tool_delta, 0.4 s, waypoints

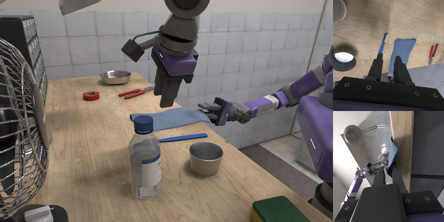R 122 302 691, -80 -28 -54, -26 96 -11, 20. L -5 167 462, -17 91 38, -37 -42 83, 28. Camera 1192, 0 40 92, 100 -1 0

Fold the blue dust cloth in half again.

R505503509485462505500 L500500500
